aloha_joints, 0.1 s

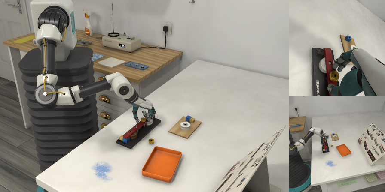R joints -7 41 115 44 -65 -4, 412 -341 63, 0 0 -100, 93 36 0, 38, tips 15 20 124, 24 74 125, 6 74 125, -10 40 66, -21 39 60. Torso joints 441. Base. Camera 364 -1542 825, 4 88 -47, 100 -4 1
[-0.127, 0.715, 2.015, 0.775, -1.136, -0.077, 0.40, 0.015, 0.020, 0.124, 0.024, 0.074, 0.125, 0.006, 0.074, 0.125, -0.010, 0.040, 0.066, -0.021, 0.039, 0.060, 0.441, 0.000, 0.000, 0.000]

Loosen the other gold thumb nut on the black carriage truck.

[-0.135, 0.565, 2.056, 0.438, -1.214, 0.235, 0.40, 0.015, 0.020, 0.124, 0.024, 0.073, 0.125, 0.006, 0.074, 0.125, -0.010, 0.040, 0.066, -0.021, 0.039, 0.060, 0.441, 0.000, 0.000, 0.000]
